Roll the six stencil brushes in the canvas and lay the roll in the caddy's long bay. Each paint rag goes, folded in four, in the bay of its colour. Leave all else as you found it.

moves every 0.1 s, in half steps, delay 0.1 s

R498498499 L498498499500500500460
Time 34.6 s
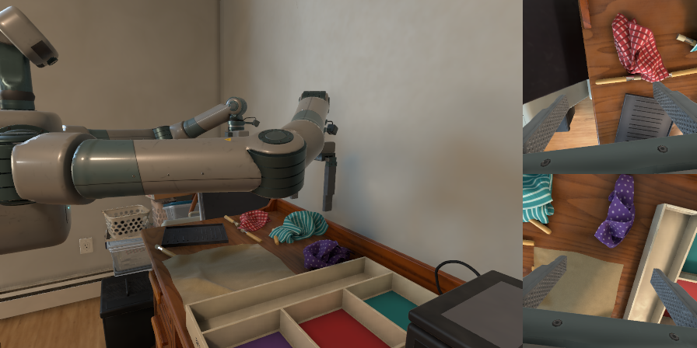C510 R533556453500600500553500415128e505516378 L473554553500600500554500416128e395521562

L494502490500504500460
L487508477500510500460e489494508
L475516459500518500460e480488516
Re499500506 L464520441500526500471e471480520
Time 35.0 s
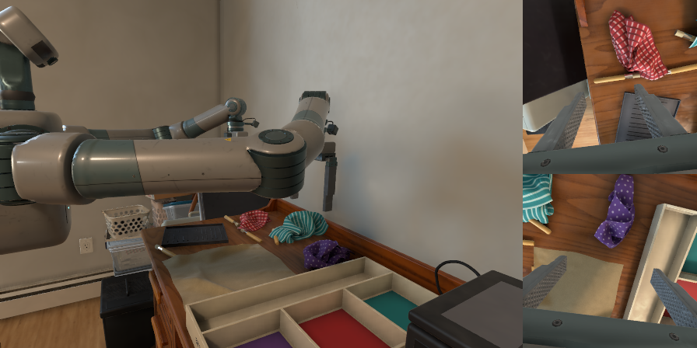C510 R533556453500600500553500415128e505516378 L471556549500600500549500413047e393520563

L455526423500532500500e469472519
L450532413498538499500e470466518
L447532405498542499500e474460513
L445536401497542501500e487480507
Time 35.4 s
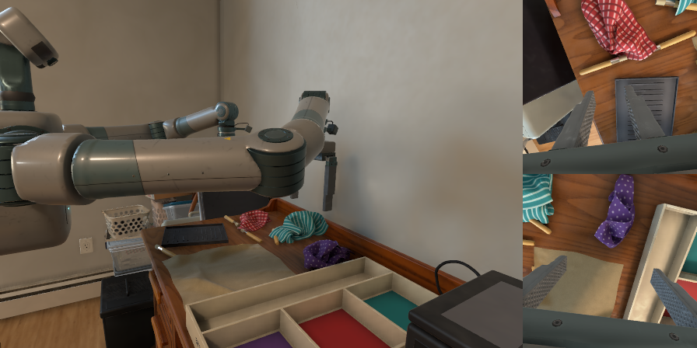C510 R533556453500600500553500415128e505516378 L463562534500600501528501404045e387514567

L445534401497542501500
L446536402497542501500
L448536403497544501500
L447534400499544502500
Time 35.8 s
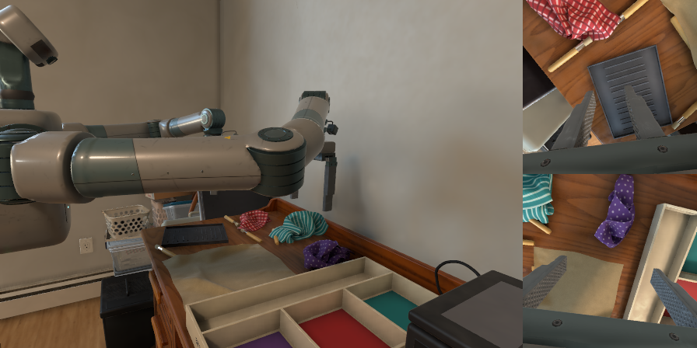C510 R533556453500600500553500415128e505515377 L455568519501600501505501400045e386514568

L447534400499542502500
L446536402499542502500
L446536402497542501500
L445536404497542501500e537520475
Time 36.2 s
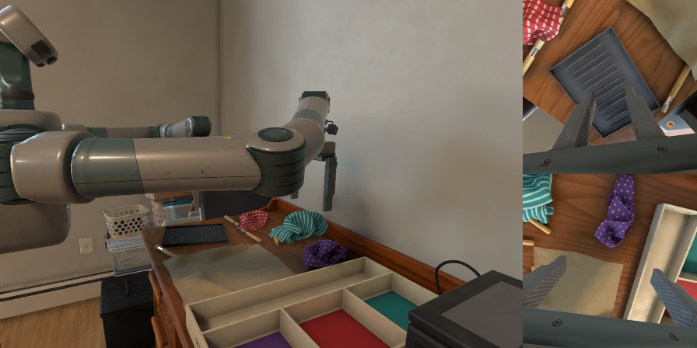C510 R533556453500600500553500415128e505515378 L445574501500600501478501403045e391519565

L446536407499542502500
L444538410499542502500
L450536413499540502500
L455532420497536501500
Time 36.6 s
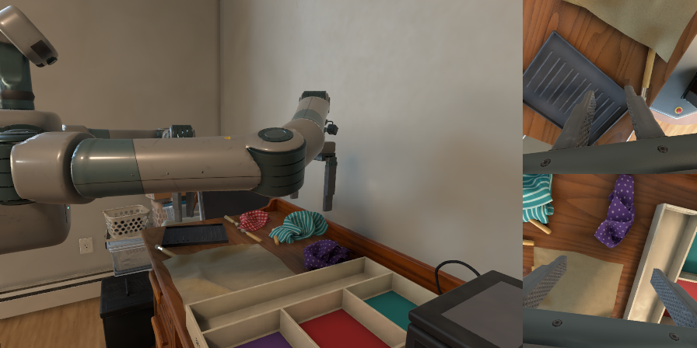C510 R533556453500600500553500415128e505516378 L435582482500600501450500414045e400524558

L463524434498530499500
L471518450500522500500
L481512469500514500500
hold
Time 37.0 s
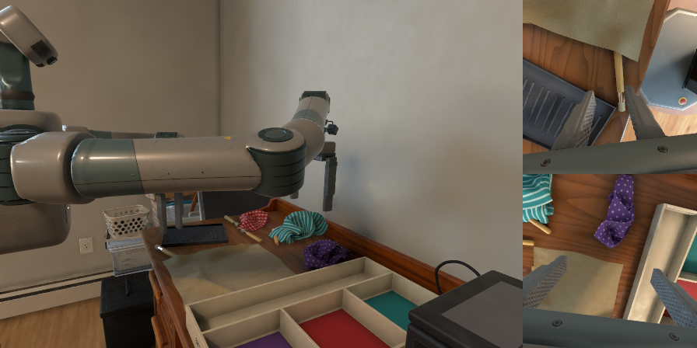C510 R533556453500600500553500415128e505516378 L429586472500600501437501423045e407527552

hold
L498498499
hold
hold
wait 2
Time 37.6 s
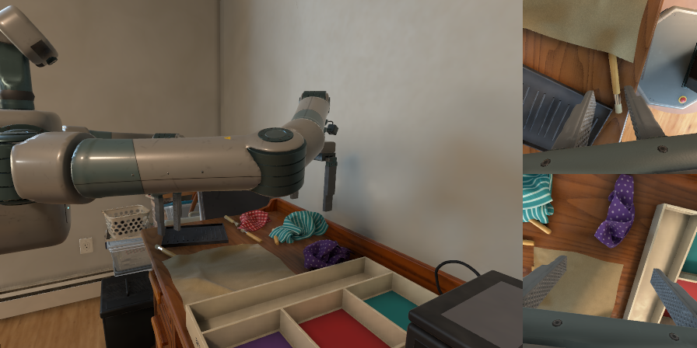C510 R533556453500600500553500415128e505516378 L429586471500600500436500423045e407527552

hold
L497498501
L496498500
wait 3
L498528495500502500500
L500556488
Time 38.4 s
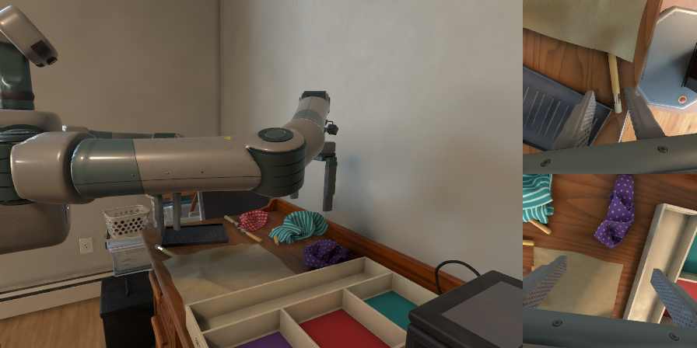C510 R533556453500600500553500415128e505516378 L429586471500600500436500423045e407528552

L497576485499504502500
L498572487
L495548493
hold
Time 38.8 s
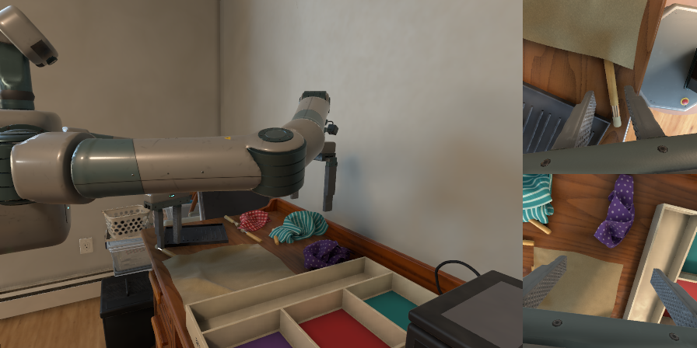C510 R533556453500600500553500415128e505516378 L429598469499600500435499424045e408535550

hold
hold
L498500499
hold
L498502499
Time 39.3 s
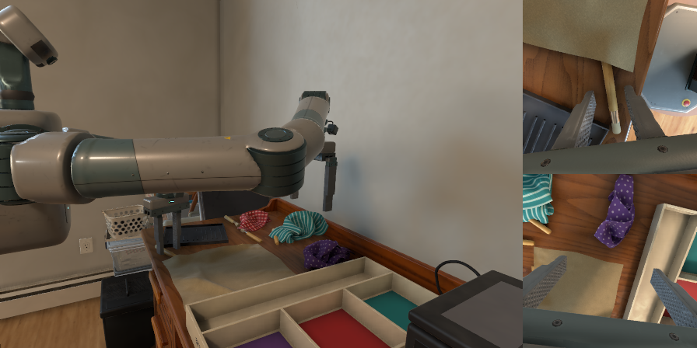C510 R533556453500600500553500415128e505516378 L429601469499600500435499424045e408538550

L498504499
L498506499
L497506501
L497506501
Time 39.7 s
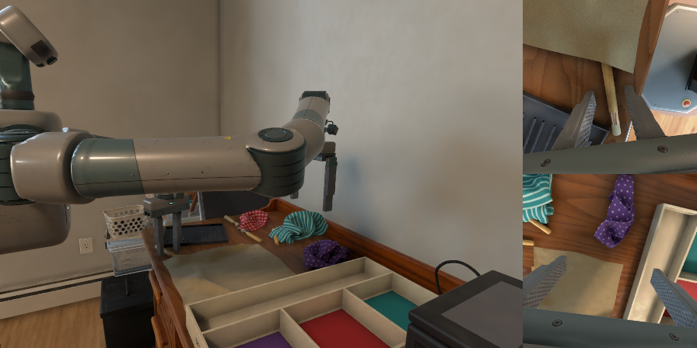C510 R533556453500600500553500415128e505516378 L429602468499600500435499424045e407538550

L497508501
L498508499
L498508499499500497500
L498508499
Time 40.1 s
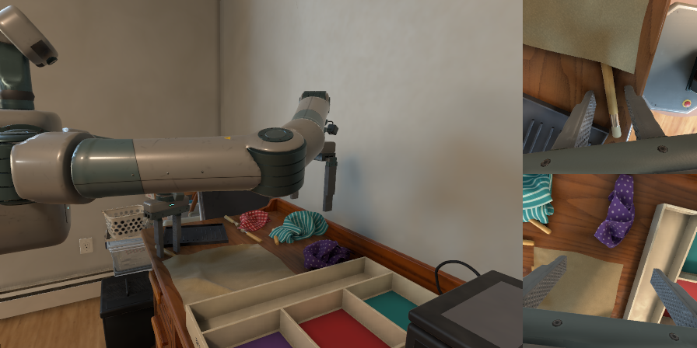C510 R533556453500600500553500415128e505516378 L429604468499600500435500424045e407540550

L497508501
L497498501
hold
hold
hold
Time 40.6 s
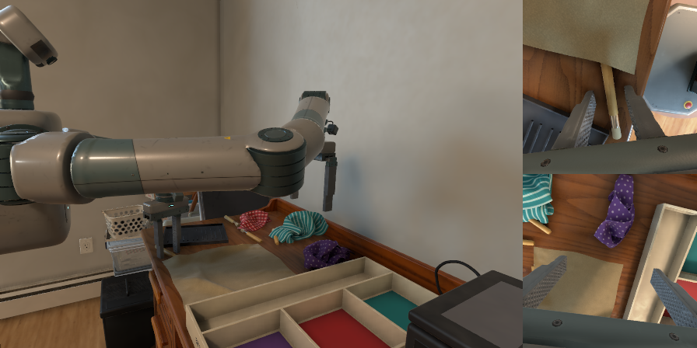C510 R533556453500600500553500415128e505516378 L429604469500600500435500424045e407540550

hold
hold
L498498499500502500495
L496498498
L496498500502500501495
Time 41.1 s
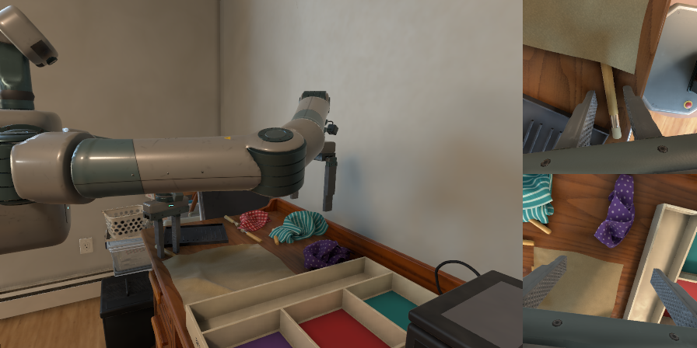C510 R533556453500600500553500415128e505516378 L429604468500600500434500425040e407540550

hold
L497498501500500500495
hold
L498500499500500500495
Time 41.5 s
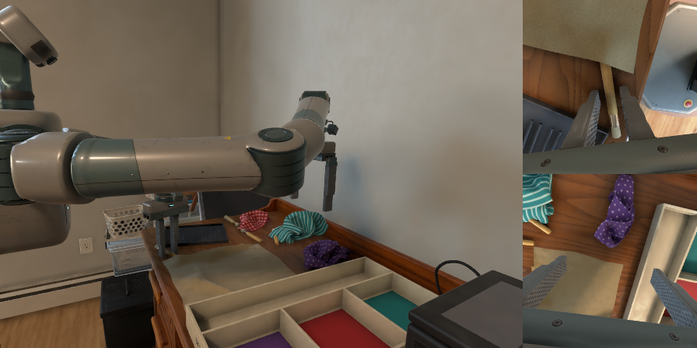C510 R533556453500600500553500415128e505516378 L428604469500600500434500425031e407540550

L498500499
L498500499500500500495
hold
L497498501500500500495
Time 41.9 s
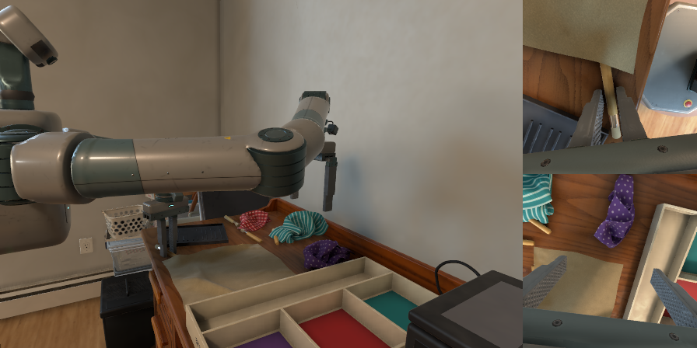C510 R533556453500600500553500415128e505516378 L429604468500600500434500425021e407540550

hold
L497498501500500500495
hold
L498500499500500500496
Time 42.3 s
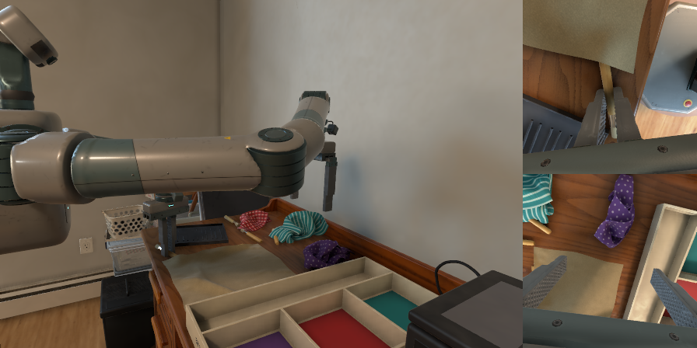C510 R533556453500600500553500415128e505516378 L428604469499600500434500425013e407540550

L497498501
L493486505
L483472514499500497500
L473454524
L469442531
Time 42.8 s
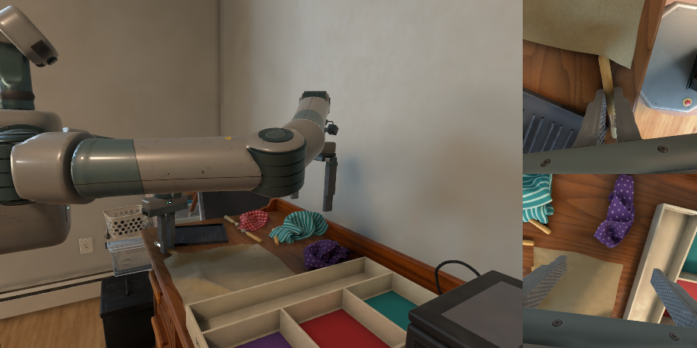C510 R533556453500600500553500415128e505516378 L426599471501600500434500425013e405537552

L495436525502506501500
L533438514501514503500
L578446504501518503500
L604456498500520500500
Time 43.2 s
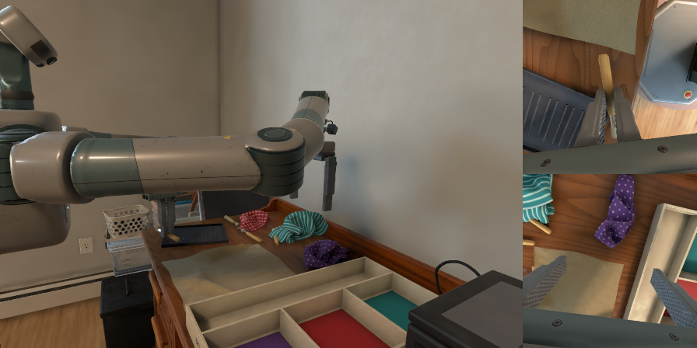C510 R533556453500600500553500415128e505516378 L431588474500600500429500429013e405528554

L610468492501518498500
L603480486501516498500
L596490479499516497500
L593498476499514497500
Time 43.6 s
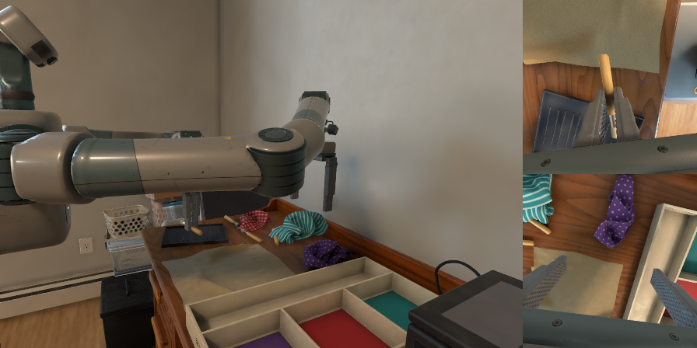C510 R533556453500600500553500415128e505516378 L450584472499600500422499438013e413524547

L596502471500514496500
L599504465502512496500
L600504459502512496500
L599506456499512497500
